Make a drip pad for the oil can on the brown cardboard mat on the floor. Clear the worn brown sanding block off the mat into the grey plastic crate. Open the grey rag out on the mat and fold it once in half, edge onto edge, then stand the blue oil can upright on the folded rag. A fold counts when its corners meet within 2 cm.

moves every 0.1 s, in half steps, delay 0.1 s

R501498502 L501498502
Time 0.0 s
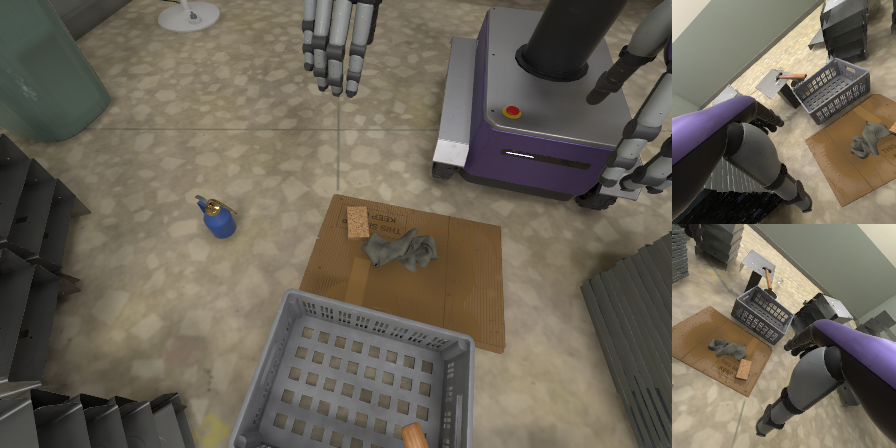C558 R513591414500600500473500404168t526482716i537682718m507683719r478684713l451681680e521523570 L613585350500600500527500596168t526518716i537318718m507317719r478316713l451319680e721571423

R501498502
Ri501500500m501500500r500482502l500496502
Ri503500500m502500500r501428488l503461511
Ri504500500m503500500r503398448l510407492
Rm503500500r504415407l513395443
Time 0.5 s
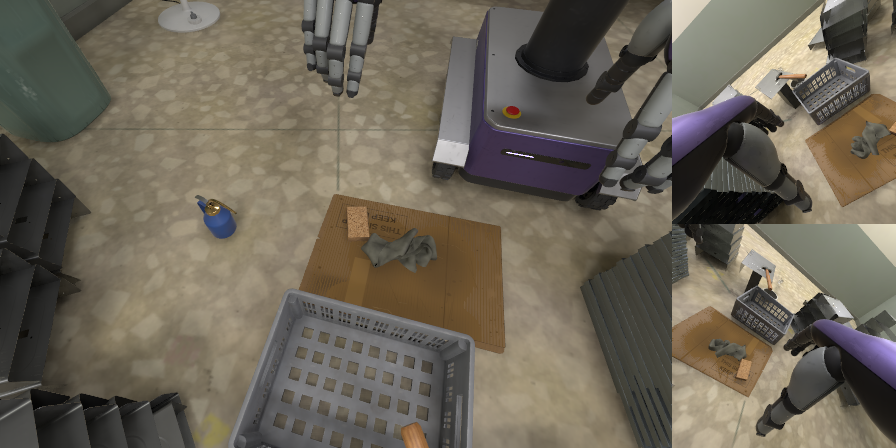C558 R513591414500600501473500404168t526482716i539682718m508683719r478631709l453654689e521523570 L613585350500600500527500596168t526518716i537318718m507317719r478316713l451319680e721571423

Rr503462421l509435421
Rr502493459l502483439
Rl500501478
Rr501500497l500503492
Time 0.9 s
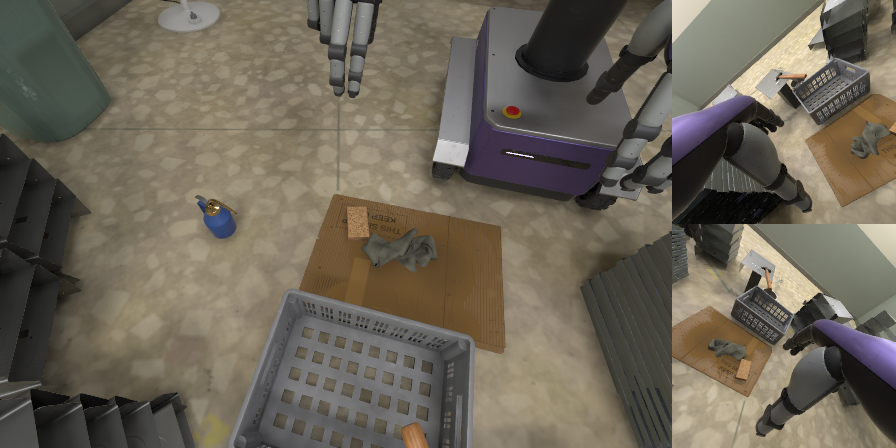C558 R513591414500600500473500404168t526481716i541682718m511683719r482570618l462567611e521523570 L613585350500600500527500596168t526518716i537318718m507317719r478316713l451319680e721571423

Rr500501498l501502495
Li502500500m501500500r500518502l500504502
Li503500500m502500500r501572489l503539511
Li504500500m503500500r503603448l510593492
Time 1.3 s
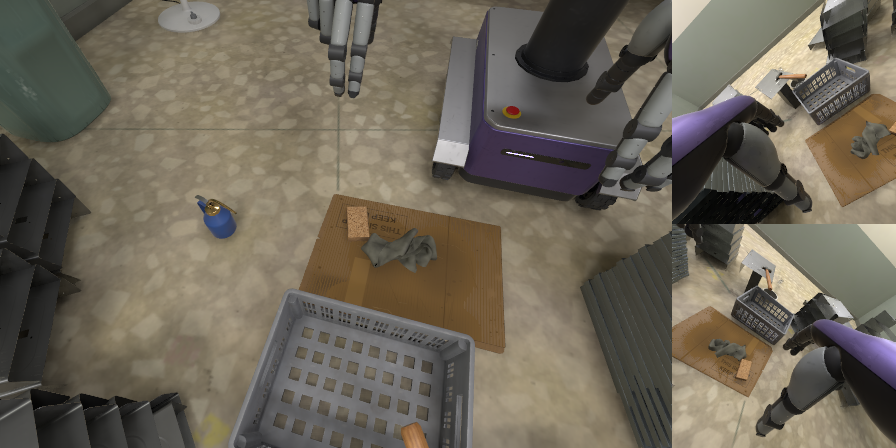C558 R513591414500600500473500404168t526481716i541682718m511683719r483570616l463569605e521523570 L613585350500600500527500596168t526518716i538318718m508317719r478328714l451323682e721571423

Lm503500500r504586407l513605443
Lr503538420l509565421
Lr502506459l502517439
Ll500499478
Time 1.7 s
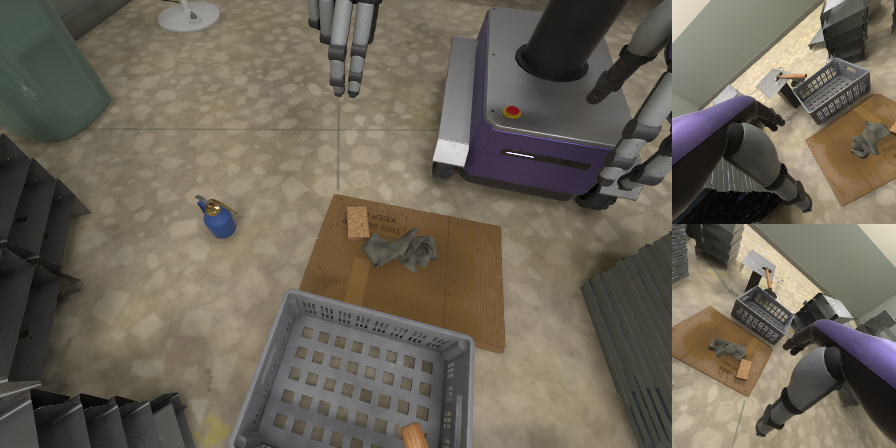C558 R513591414500600500473500404168t526481716i541682718m511683719r483571616l463569605e521523570 L613585350500600500527500596168t526519716i541318718m511317719r482430621l463435621e721571423

Lr500499497l500497492
R501502502 L500502500l501498495e504502482
R501510502e490520483 L501510502r500500499e515506453
R502520503e493528483 L501520502e522514433
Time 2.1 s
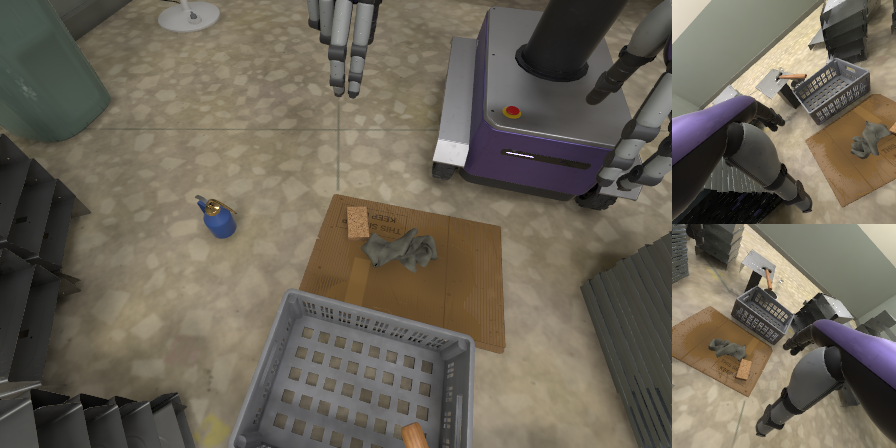C558 R513591414500600500473500404168t526481716i541682718m511683719r483571616l463569605e521523570 L613586350500600500527500596168t526519716i541318718m511317719r482429616l462431606e722571422

R500528504e493536483 L502530503e520522434
R499536503500500500500e493544483 L502536503e509534458
R500546504502500499500e494548481 L501542502e502540471
R502560512503500498500e493546483 L499546503e506538458
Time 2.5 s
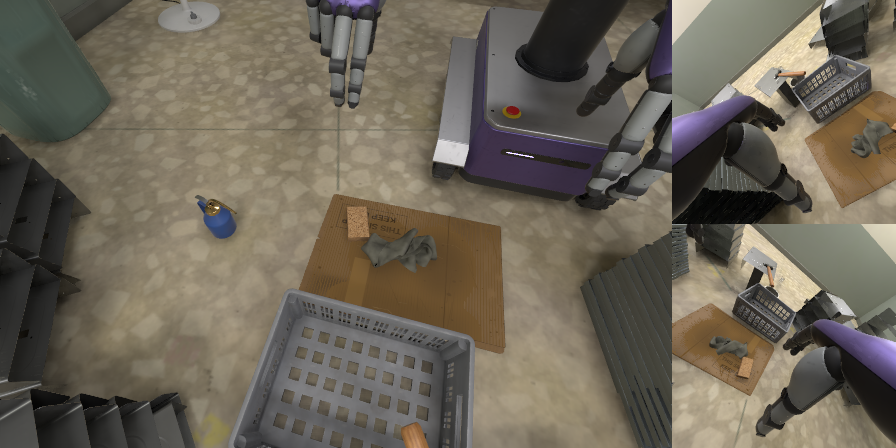C558 R514598415500600501473501404168t526481716i541682718m511683719r483571616l463569605e523528570 L614593351500600499527501596168t526519716i541318718m511317719r483430616l463431605e726576411

R505570520506500499500e493542488 L500550500e509538458
R505572522508500498500e493540488 L502550499e504542479
R507564521506500499500e490540487 L501546502504500500500e497544495
R506558519506500499500e489538488 L501540502e495544496
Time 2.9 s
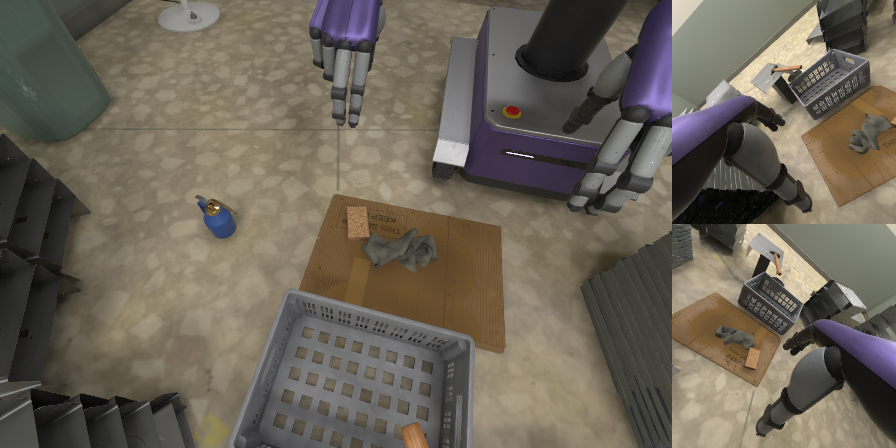C558 R514613419501600506473506404168t526481716i541682718m511683719r483571616l463569605e524535570 L614604351500600500527500596168t526519716i541318718m511317719r483430616l463431605e728586406

R506556519506500499500e489536488 L500538500e495544496
R505554518505500497500e488536486 L498536501e496544497
R506552519505500497500e486536487 L498534501e496544497
R505548520506500499500e486534487 L500532500e495544496
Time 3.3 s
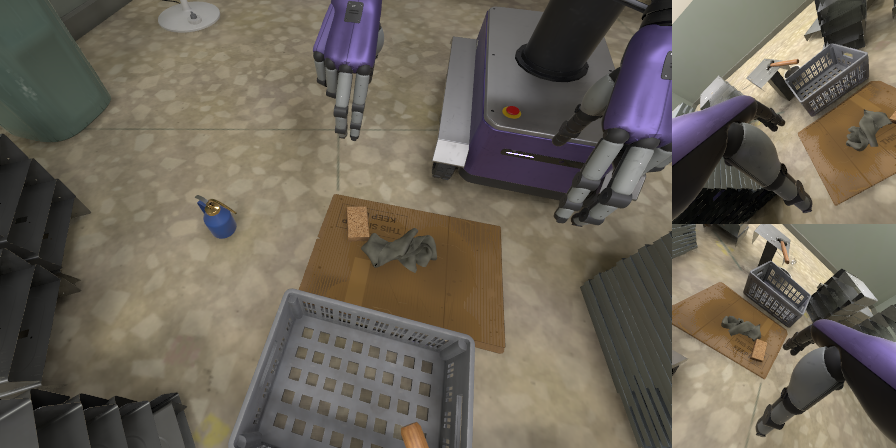C558 R516626423503599510474510404168t526481716i541682718m511683719r483571616l463569605e524541571 L613613351500600501527499596168t526519716i541318718m511317719r483430616l463431605e727595406

R504542516506500499500e486534487 L501526497498500501500e493544495
R504528511e485528485 L499516498e493534492
R501516506 L500508500e494518494
L500500500e497502495
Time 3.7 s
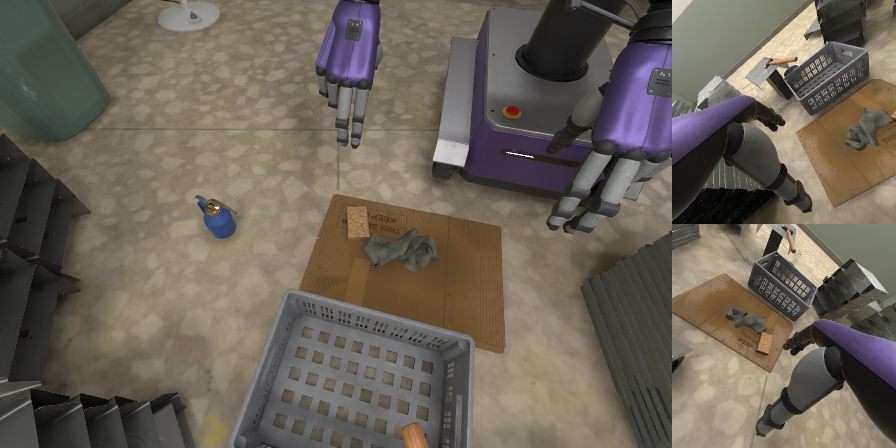C558 R517634426504599513474514405168t526481716i541682718m511683719r483571616l463569605e524545571 L613618351499600500527500596168t526519716i541318718m511317719r483430616l463431605e726604405

L500498500e499498498
hold
R502500503
hold
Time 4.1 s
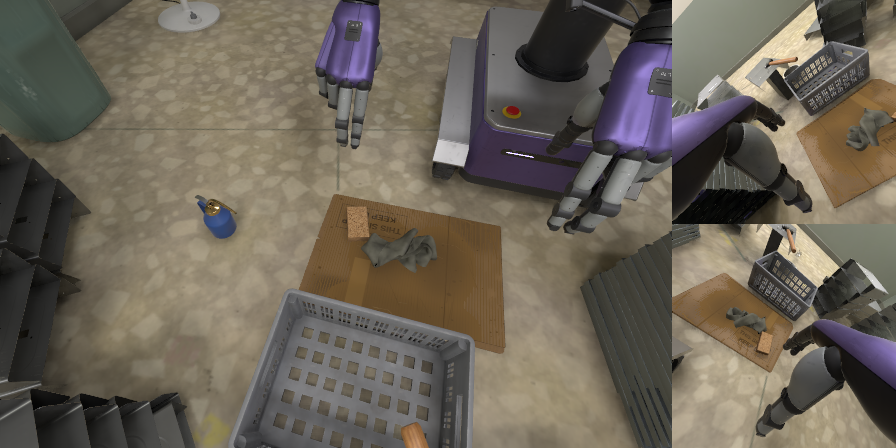C558 R517634426503599513474514405168t526481716i541682718m511683719r483571616l463569605e523545571 L613617350500600501527500596168t526519716i541318718m511317719r483430616l463431605e726604404

R501500493500504500500t500507502i501489501m500492500 L501500502
R499506478500512500500t500512502i501485501m500488500
R496512461498520501500t500511501i500487500m500488500
R496516447497528504500t500511500i500489500m500488500
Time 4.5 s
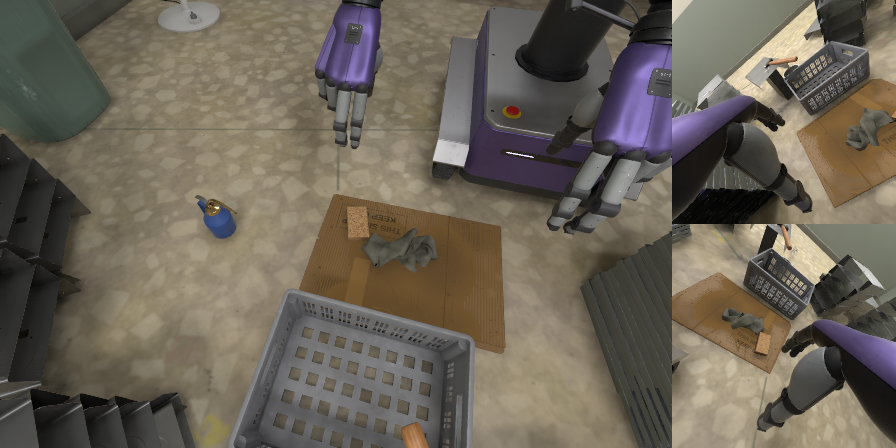C558 R517635423504599513468514406154t526491718i542669720m511673719r483571616l463569605e525549569 L613618350500600501527500596168t526519716i541318718m511317719r483430616l463431605e726604405

R497518437497532504500t500509499i500488500m500488500
R499518432497534504500t500511500i500488500m500488500
R498518430496534505500t500511500i500488500m500488500
R498516430496534505500t500512500i500488500m500488500
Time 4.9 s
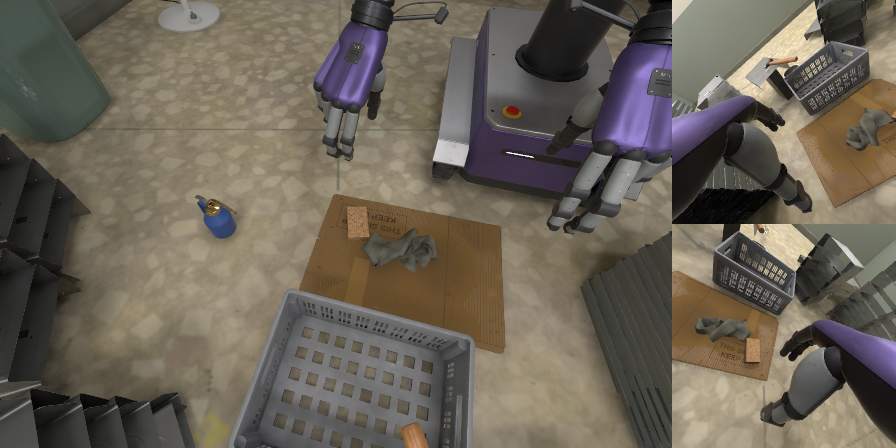C558 R516639410505599511445512417126t527503718i541654719m511658719r483571616l463569605e536571555 L613618350500600501527500596168t526519716i541318718m511317719r483430616l463431605e726604405

R499516432496534505500t500511500i500489500m500488500
R499518436496534505500t500510500i500495500m500489500
R498518444497534504500t500510500i500497500m500495500
R500520450497534504500t500503500m500496500e544552411
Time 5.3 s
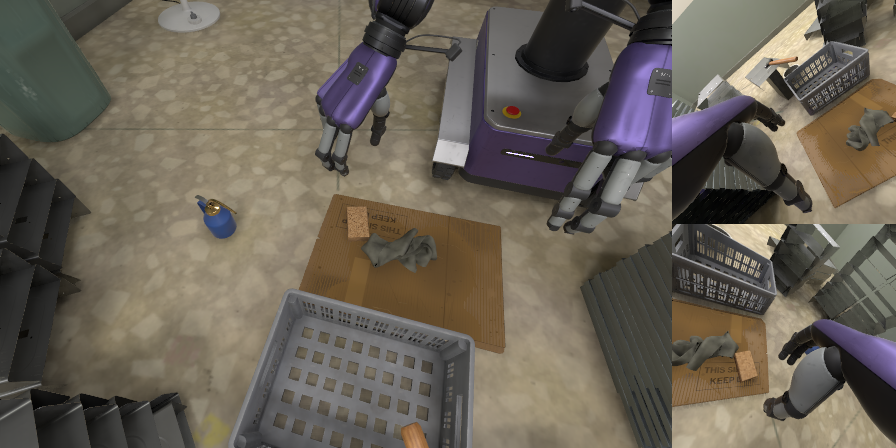C558 R515643395505600507424508435099t527517718i541643719m511643719r483571616l463569605e551590535 L613618350500600500527500596168t526519716i541318718m511317719r483430616l463431605e726604405

R501526453497532506500t500503500e512536422
R501536453497532506500i500499500l500500499e482526430
R502548451497534504500t500507500i500496500m500496500r500500497l500500497e482524427
R504560454497534502500t500501500i500499500m500499500r499500500l501500500e489522426
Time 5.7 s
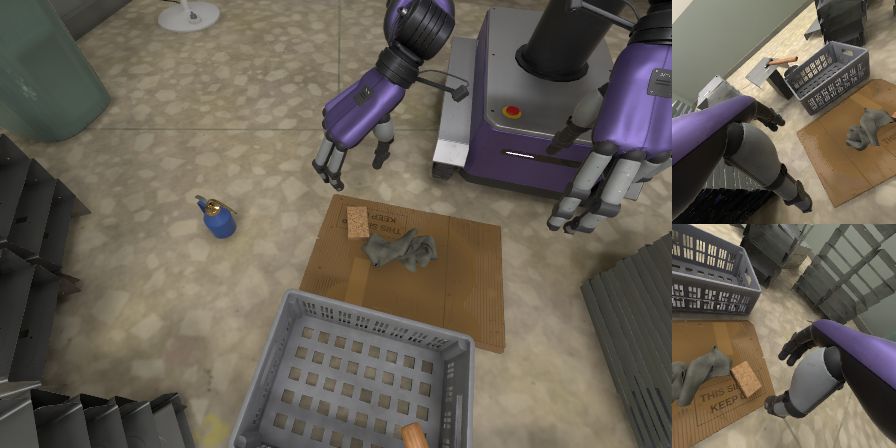C558 R515650385503600504409504458093t527521718i541641719m511641719r483571615l463569604e556598519 L613618350500600500527500596168t526519716i541318718m511317719r483430616l463431605e726604405

R506566462497532502500m500501500r500500501e480518436
R505568472497530504500i500502500r500500502e475514443
R503560477497528504500t500499500e488512450
R505550484498524501500e490508453
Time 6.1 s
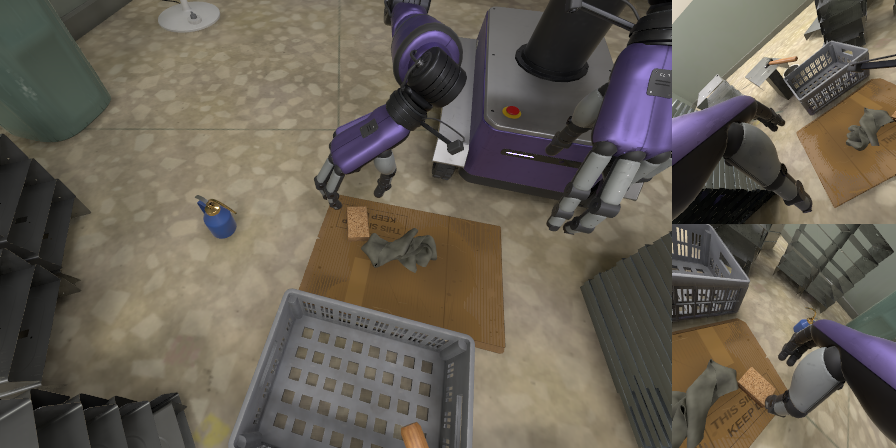C558 R515664377500600502402501482092t526522718i541641719m511641719r483570616l463569604e553602506 L613618350500600501527500596168t526519716i541318718m511317719r483430616l463431605e726604405

R505540488497518499500e490506462
R502528492497514499500e499506469
R504518495499510498500
R503506496
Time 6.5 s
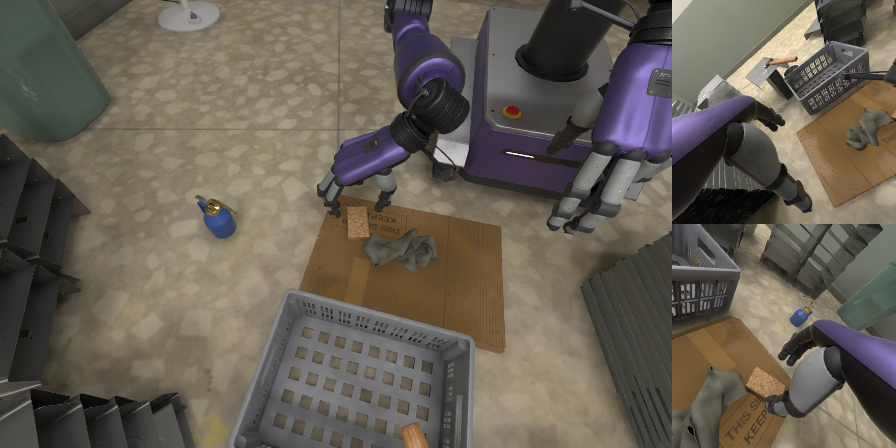C558 R516673374500600500400500497092t526522718i541641719m511641719r483570616l463569604e553603499 L613618350500600501527500596168t526519716i541318718m511317719r483430616l463431605e726604405

hold
hold
hold
R501518502
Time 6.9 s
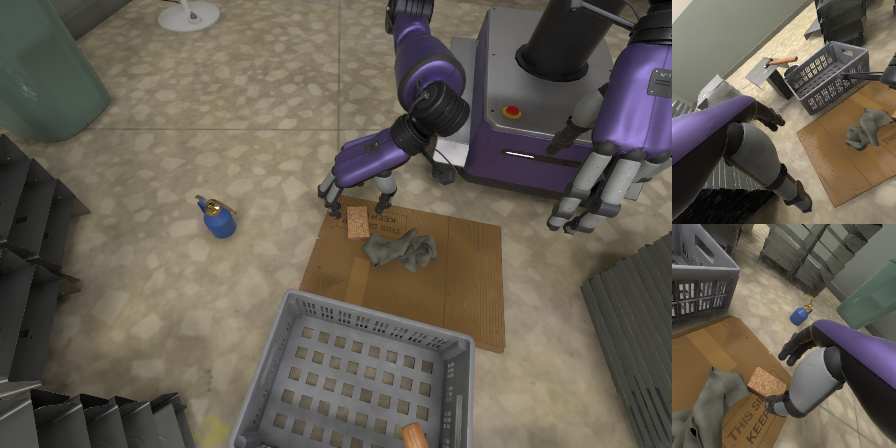C558 R516673374500600500400500498092t526522718i541641719m511641719r483570616l463569604e554604498 L613618350500600501527500596168t526519716i541318718m511317719r483430616l463431605e726604405

R501538502e497500495
R500554504e482498496
R500554504498500501500e483498498
R500552504e496500497
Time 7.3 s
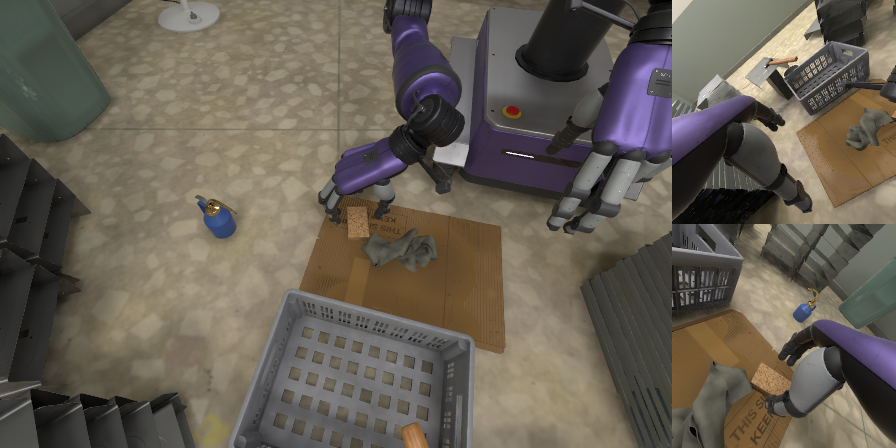C558 R516682374500600501400500498092t526522718i541641719m511641719r483570616l463569604e552604498 L613618350500600501527500596168t526519716i541318718m511317719r483430616l463431605e726604405

R502546503e503502496
R502536503e492500493
R501526502e483498494
R501512502e485498494
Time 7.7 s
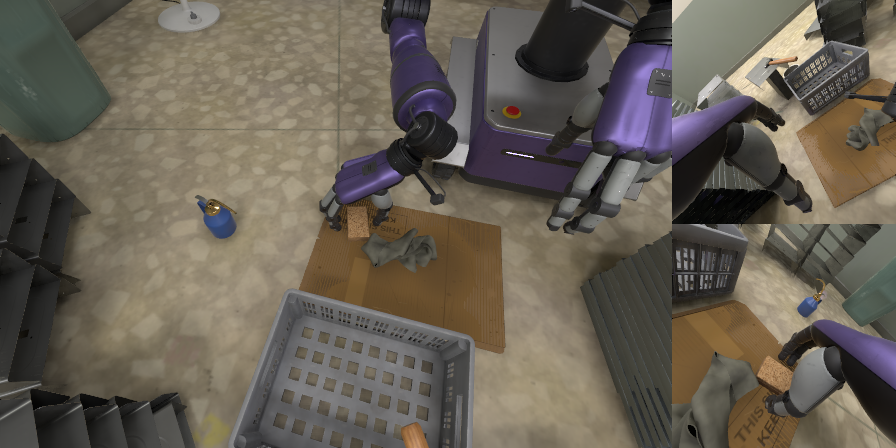C558 R517692375500600500400500498092t526522718i541641719m511641719r483570616l463569604e551603498 L613618350500600501527500596168t526519716i541318718m511317719r483430616l463431605e726604405

hold
Rt500501500
hold
R501504502500500500500t500505500i500496500m500496500
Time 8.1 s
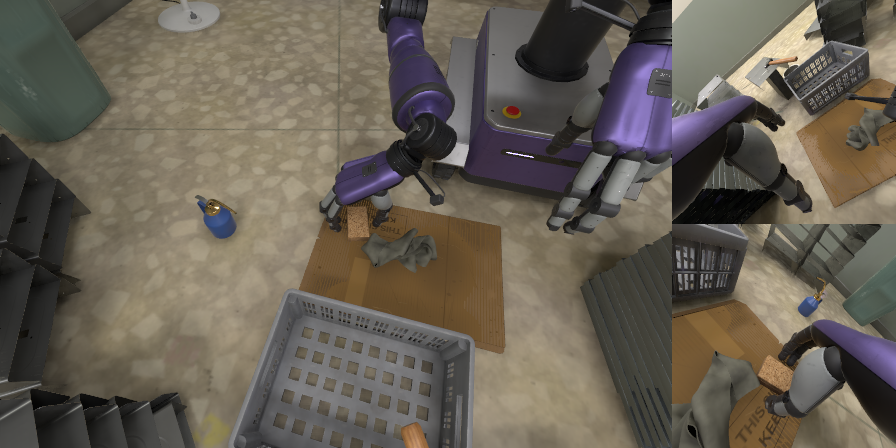C558 R517692375500600500400500497093t526522718i541641719m511641719r483570616l463569604e549603498 L613618350500600501527499596168t526519716i541318718m511317719r483430616l463431605e726604405

Rt500512500i500488500m500488500
Ri500488500
Rt500512500i500488500m500488500
Rt500511500i500487500m500488500
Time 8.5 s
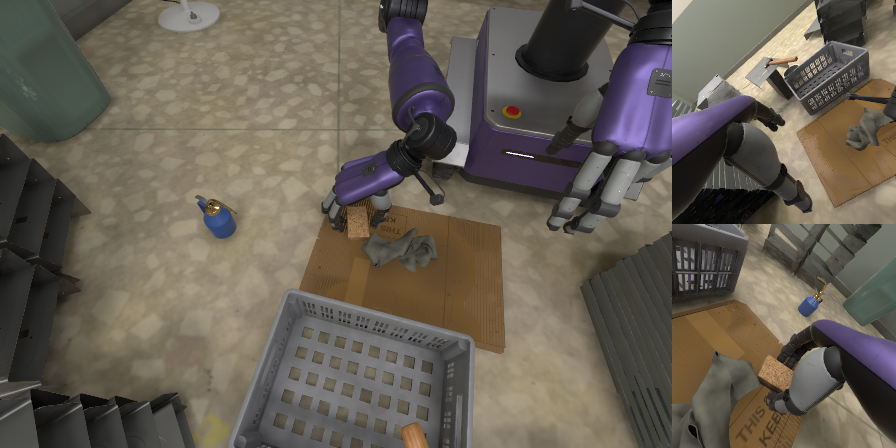C558 R517692375500600500400500497074t526530718i542631720m511630719r483570616l463569604e549603498 L613618350500600501527500596168t526519716i541318718m511317719r483430616l463431605e726604405

Rt500510500i500488500m500489500
Rt500511500i500494500m500495500
R499504503t500503499
Rt501509498i499496499m500497499r500500496l500500497
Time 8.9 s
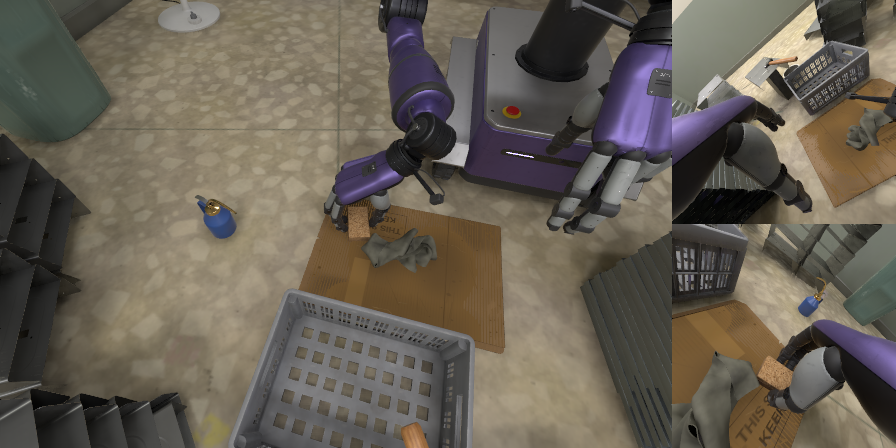C558 R517692375501600499400501497059t526535719i542621720m511621720r483570616l463569604e549603498 L613618350500600501527500596168t526519716i541318718m511317719r483430616l463431605e726604405

Rt501515497i499493498m500494498r500500495l501500495
Rt501517497i499493498m500493497r500500495
Rt501519497i499490498m500491497r500500495l501501496
Rr500501495l501501496
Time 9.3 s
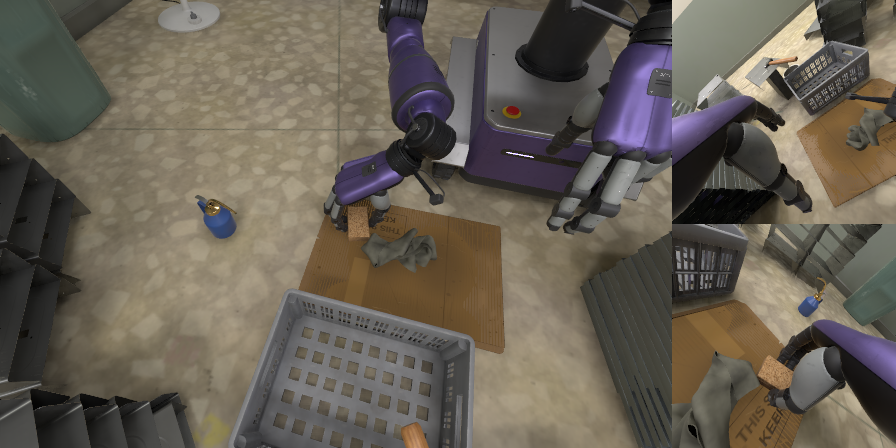C558 R516692375500600500400500497057t526537718i542620719m511620719r483570611l463569600e549603498 L613618350500600501527500596168t526519716i541318718m511317719r483430616l463431605e726604405

Rr500501495l501501496
Rr499501495l500501496
R501500502r499501495l500501496
R501476502
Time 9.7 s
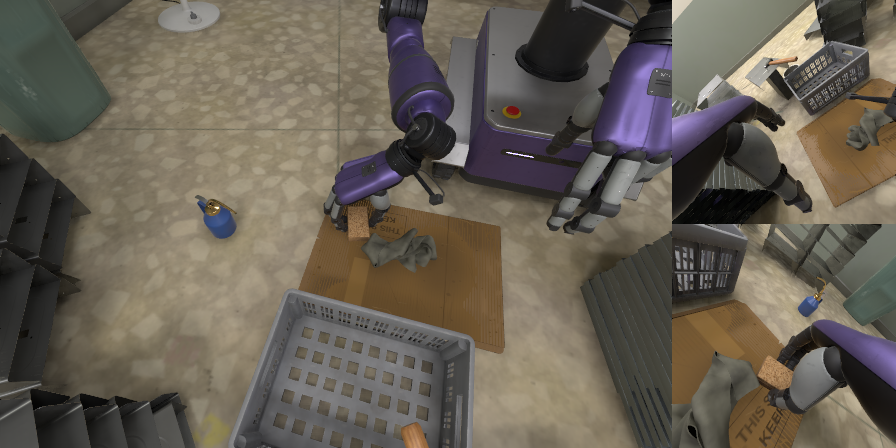C558 R516692375500600500400500498057t526536718i542619719m511619719r483571604l463571594e549603498 L613618350500600501527500596168t526519716i541318718m511317719r483430616l463431605e726604405

R501448502r500501496l500501496
R501416497
R500400496r500502497l500501497e488500486
R497394483e481504467
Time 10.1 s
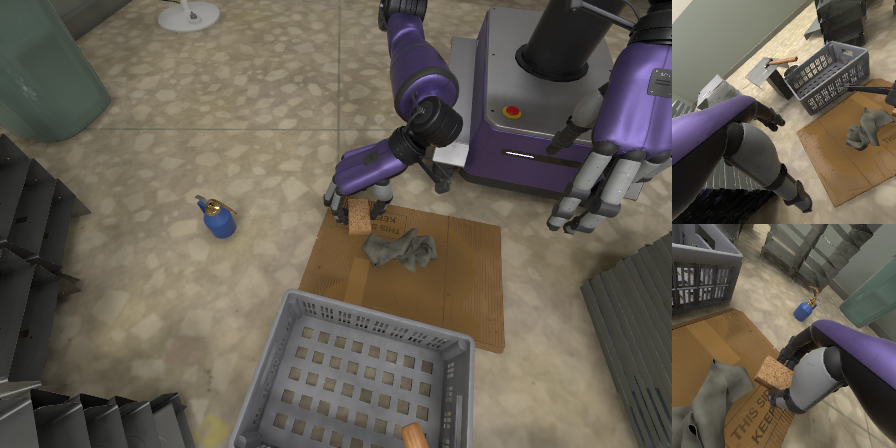C558 R517680375500600499400500497056t526537718i542619719m511619719r483572600l462572590e549603500 L613618350500600501527499596168t526519716i541318718m511317719r483430616l463431605e726604405

R495398466502498499500r499503499l500501499e482506448
R493420454503488498500e472504442
R490440449504478500500
R489458444503470501500
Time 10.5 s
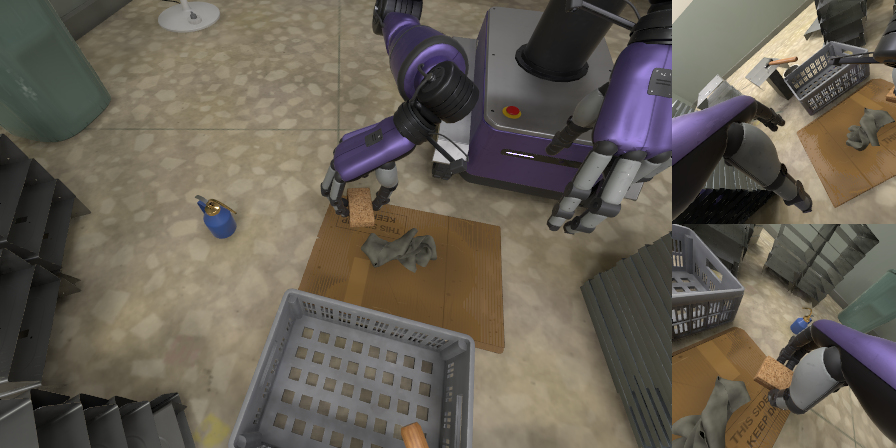C558 R516661367500600499400500492056t526537718i542619719m511619719r482574598l461573589e544603494 L613617350500600501527500596168t526519716i541318718m511317719r483430616l463431605e726604405

R489462435499464498500
R486460425499462498500e437486457
R484456415497462499500e434484447
R485452408497462499500e438482443
